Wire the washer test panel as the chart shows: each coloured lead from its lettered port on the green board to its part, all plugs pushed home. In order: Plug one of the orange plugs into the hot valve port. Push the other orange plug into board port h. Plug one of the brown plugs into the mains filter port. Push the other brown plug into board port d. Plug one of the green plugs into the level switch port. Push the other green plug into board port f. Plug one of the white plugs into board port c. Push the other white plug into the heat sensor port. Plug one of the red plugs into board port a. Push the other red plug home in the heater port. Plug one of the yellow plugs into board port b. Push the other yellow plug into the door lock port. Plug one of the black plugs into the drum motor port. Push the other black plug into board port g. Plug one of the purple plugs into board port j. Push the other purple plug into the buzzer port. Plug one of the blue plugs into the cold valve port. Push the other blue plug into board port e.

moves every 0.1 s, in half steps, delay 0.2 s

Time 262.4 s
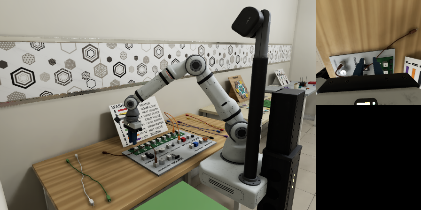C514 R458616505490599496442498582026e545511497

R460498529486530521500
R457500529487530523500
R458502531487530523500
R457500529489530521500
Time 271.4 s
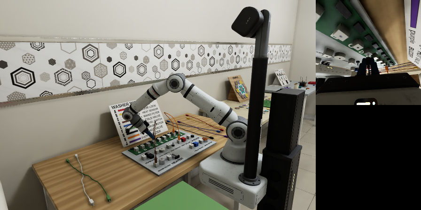C514 R489632556562577512480500598012e525536520

R503514498
R503514498
R503516498
R503520498
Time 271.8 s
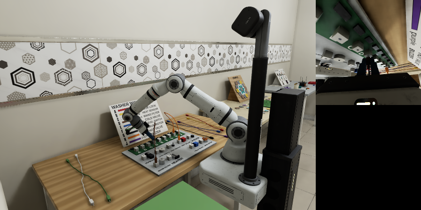C514 R489634556562577513480500598012e525536520

R503520498
R503518498
hold
hold
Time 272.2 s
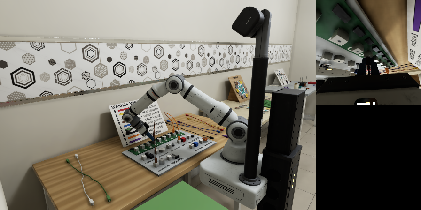C514 R489634556563577513480500598012e524537521

R503508498
R503500498498500501514
R503498498
hold
hold
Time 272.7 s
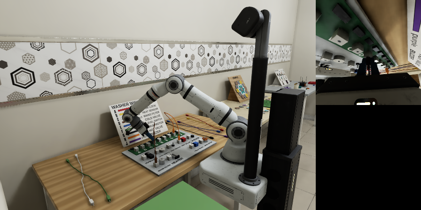C514 R489634556563577513480500598017e525537520

hold
hold
hold
R486466496499498506500
R470434491497496510500
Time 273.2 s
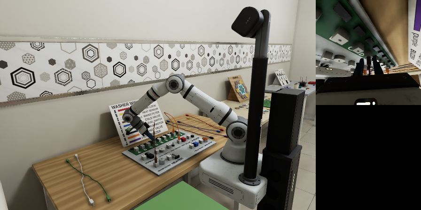C514 R489634555563577512480500598026e525537520

R463422486495490519500
R466434486492486529500
R470440485490482533500
R472444484489482534500
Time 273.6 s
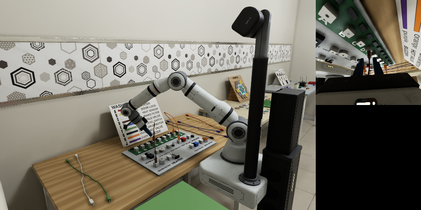C514 R483622553554583513475501597026e531528517

R472450484489482534500
R473452485486484534500
R478452485485482532500
R475450484485482532500
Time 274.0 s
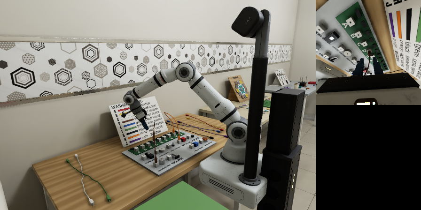C514 R477609550527596511461501592026e541517513

R474454480484480531500
R475460474482478529500
R477474465483474524500
R477486452485470520500
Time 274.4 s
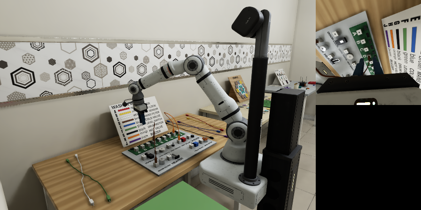C514 R471600545505600501448501585026e551510512

R476500440488466517500
R477512432487466516500
R476520425486466514500
R477526419484466512500
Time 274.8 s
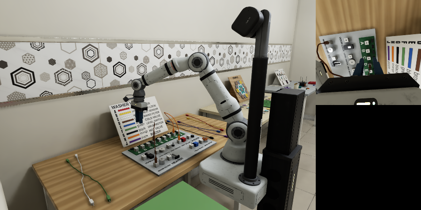C514 R467599533493599491429501571026e553508509

R474530416481466512500
R473532414481466512500
R471534418480466510500
R471534418480468510500
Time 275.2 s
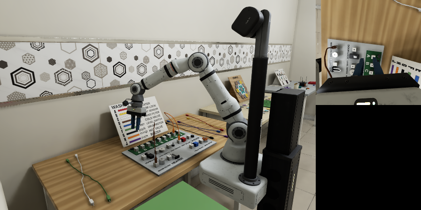C514 R462604518488597479416501554026e550509506

R471532418479468509500
R474530419478466507500
R477530419479466506500
R479530422478466505500
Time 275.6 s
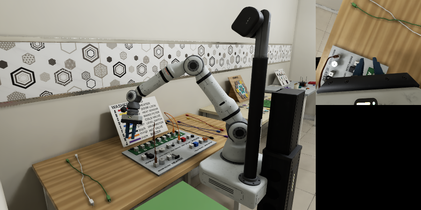C514 R456611501489592463405502532026e543514504

R480528419478466505500
R476530417477468503500
R473530417477468500500
R471532418479466499500
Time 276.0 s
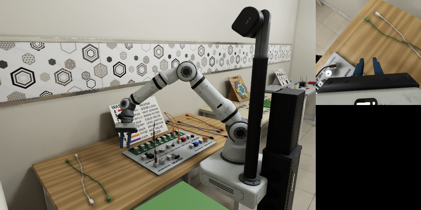C514 R451618482499584446400501505026e532522502

R472532420479466499500
R474532419478468497500
R475530420478468495500
R475532420478466495500
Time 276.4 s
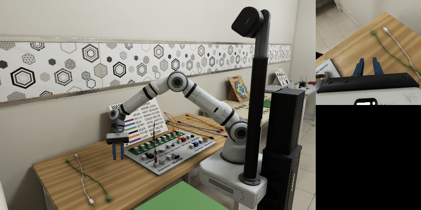C514 R446624467512576436401502483026e520537497

R474530419479466493500
R471528418479468493500
R476524427482472494500
R480524439485478494500
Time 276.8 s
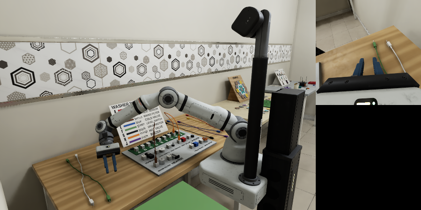C514 R440630448535564431410502457026e507560490

R486518453489482493500
R493512472
hold
hold
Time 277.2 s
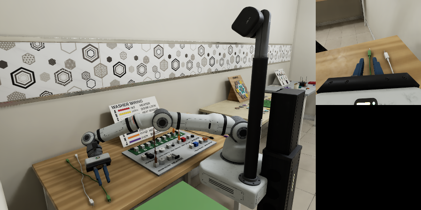C514 R437634439546557432417502445026e502584485

hold
hold
hold
R500498503
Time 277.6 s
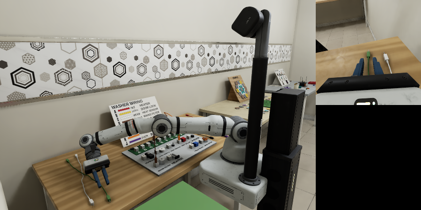C514 R437634438546557432416502445026e502584485

hold
hold
hold
R510512484498504501500
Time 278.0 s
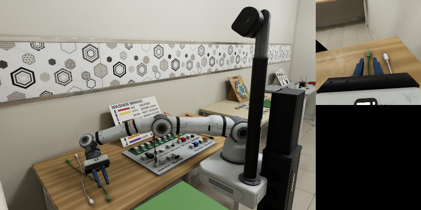C514 R437634439546557432416502445026e502584485

R522524470498508501500
R527528463500510500500
R524526469502508499500
R517524474500506500500
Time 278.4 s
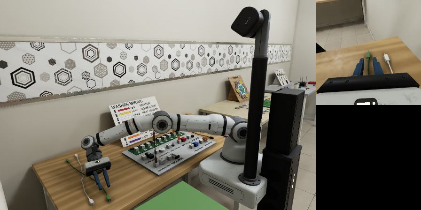C514 R441638434543556429414501449026e504574483

R514520479
R507514487
R503512495
hold
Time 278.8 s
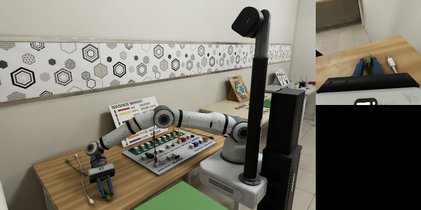C514 R444642429541556428413501452026e504571481

R502504499
R502504499502500499474
hold
hold
hold
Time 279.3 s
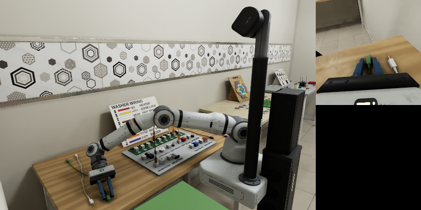C514 R443643429541556428412501452021e504571481

R503504500500500500500
hold
hold
hold
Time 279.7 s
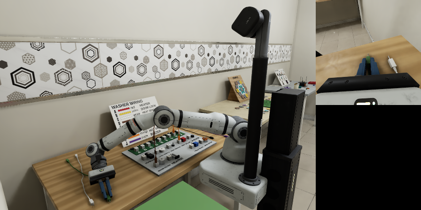C514 R444643429540556428412501452012e504571481

R509480511505500503500
R516454523511500504500
R525434541517500509500
R532436556523500513500
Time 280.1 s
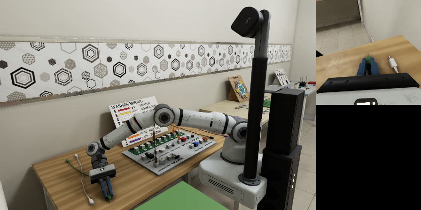C514 R445639431539559430412501452012e506564482

R536434566527500515500
R540432570530500515500
R540434573532500515500
R540434576532500515500
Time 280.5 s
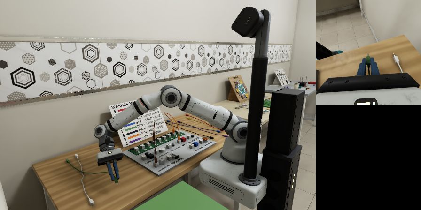C514 R453624446531576443412501453012e517540485

R541432577532500515500
R544430578532500515500
R544430578532500515500
R542430576532500515500
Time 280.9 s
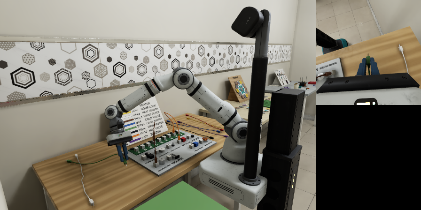C514 R462610462521590462411501454012e533521488

R542434576532500515500
R544438578534500517500
R547450585534500517500
R549460591534500517500
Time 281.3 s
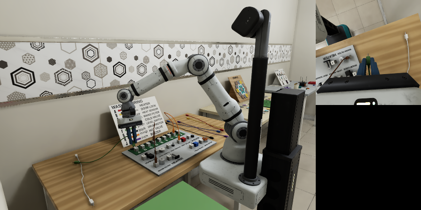C514 R470598476511597481411501454012e551508490

R550476593534500517500
R553488593534502517500
R553498593534502517500
R552506594534502517500
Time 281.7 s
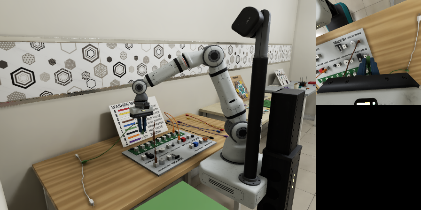C514 R481593495499600504411501454012e568499492

R546530584534500517500
R539554571535500516500
R527576557535502516500
R520586545534502517500
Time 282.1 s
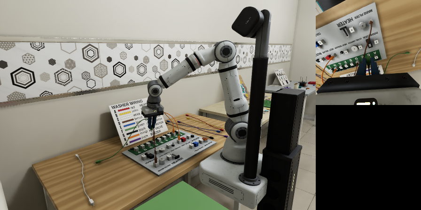C514 R492601514486594530411501455012e579496492

R514588534530500515500
R510584525523500513500
R506576518517500509500
R506566511512500506500
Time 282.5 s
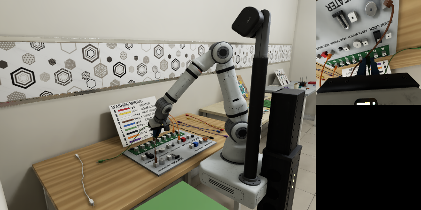C514 R494617520478586546410501456012e571498492

R504544505
R502526503501500502500
hold
R501504502
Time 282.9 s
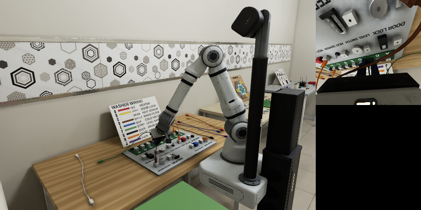C514 R495627522476583551410501456012e563502492

R500500500
hold
hold
hold
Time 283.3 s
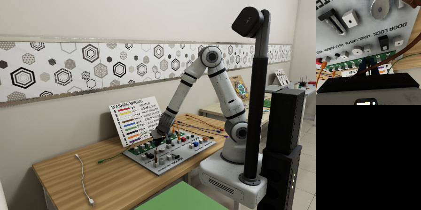C514 R495628522476583551410501456012e562502492

R499504498
R497508500
R498510501
R500510500
R502510499
R502510499
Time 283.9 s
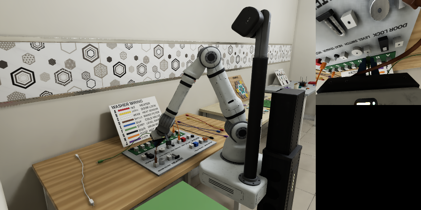C514 R495630522476583551410501456012e560503492

R503510500
R502510499
R500512500
R500514500
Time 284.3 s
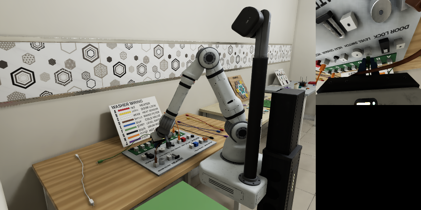C514 R495631522475583551410500456012e559503492

R500514500
R500516500
R500518500
R500518500
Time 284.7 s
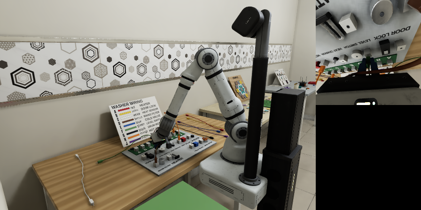C514 R495633522475582551410500456012e557504492

R500514500
hold
hold
R500506500
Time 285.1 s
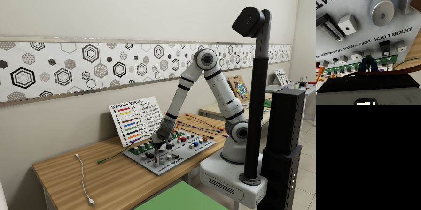C514 R495634522475582552410500456012e556505492

R500500500496500498514
R500498500
hold
hold
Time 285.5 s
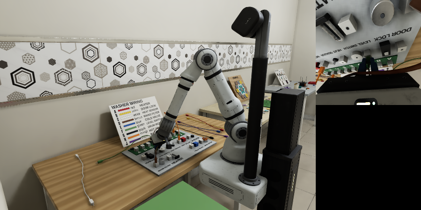C514 R495633522475583551410501456018e557504492

R500498500500500500500
hold
hold
hold
R503468490496502498500
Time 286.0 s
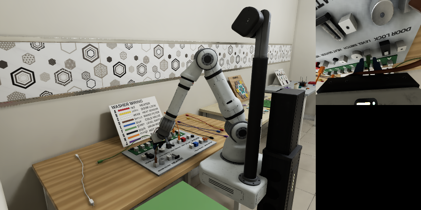C514 R495633522475583551410501456026e557504492

R505434483492504496500
R500416484485508494500
R494422492479510489500
R483428495470514485500
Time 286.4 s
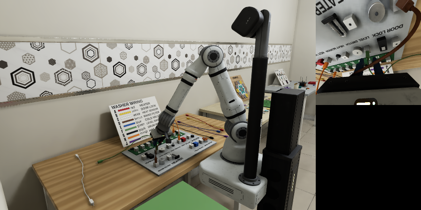C514 R496622519479586547409500458026e567500492

R481430495466516486500
R478432495464516487500
R475436497466516489500
R466446496467520490500
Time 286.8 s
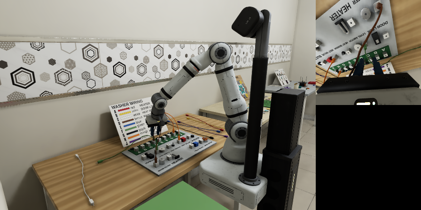C514 R491605518493597525405501469026e573498494

R456460496471524492500
R448478498474528493500
R443490499476530496500
R441500496476532499500
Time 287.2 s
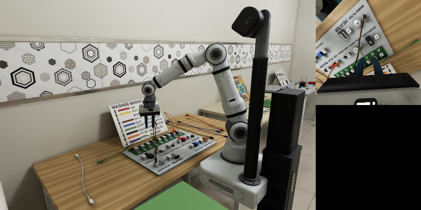C514 R482598517501600505401501487026e567500498

R438508493476532499500
R438516493476530501500
R439524494474530503500
R442530497474530505500
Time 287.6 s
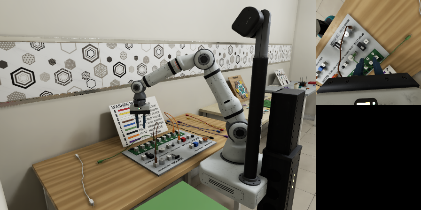C514 R469600516500599487400501509026e554506503

R440540499474528505500
R440546499472526507500
R440546499473528508500
R443544499473528511500
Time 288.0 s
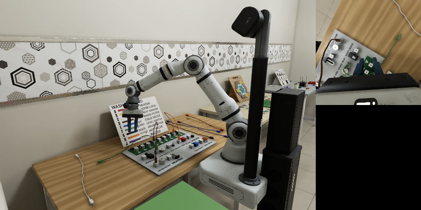C514 R456608516493595469404502529026e544514508

R443544496474528513500
R442546495474528513500
R439546494476528514500
R439548494477528516500
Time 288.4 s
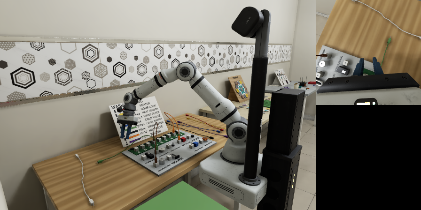C514 R444617515478586455412502547026e536522514

R438546496478528517500
R436544497478528517500
R436542497479528519500
R439544494478528520500
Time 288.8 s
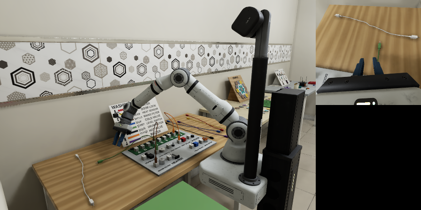C514 R432626514461576448421502562026e529530518

R445542495481526520500
R465528497490518513500
hold
hold
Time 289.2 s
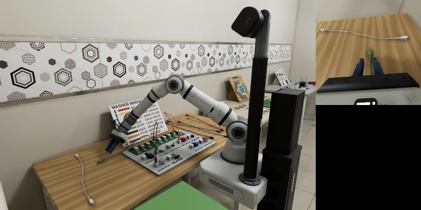C514 R421634514443564448433502574026e523538519

hold
hold
hold
R502498499
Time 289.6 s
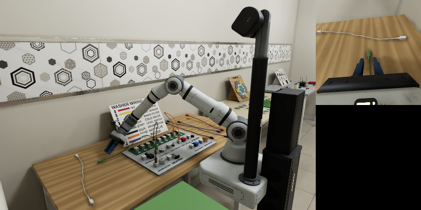C514 R421633514443564448433501574026e523538519

hold
R502500499
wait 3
R486512488
R471526477
R464534470
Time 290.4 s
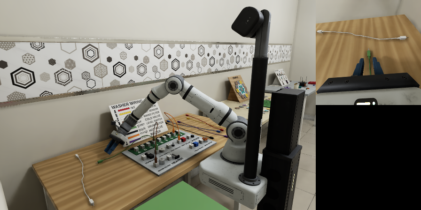C514 R420635512443564448433501574026e523539519

R469530474498502501500
R477524480
R482522484
R489518489
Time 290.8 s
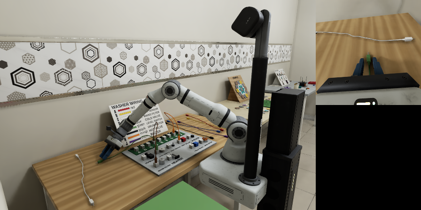C514 R413641507443563448434501575026e518545517

R493510495
hold
R500502500
R500502500500500500474
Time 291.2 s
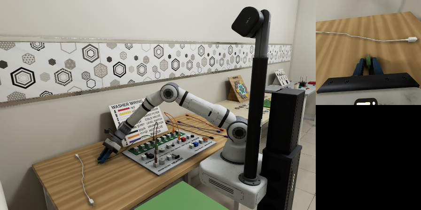C514 R412643506442563448434501575026e516548516

hold
hold
hold
hold
hold
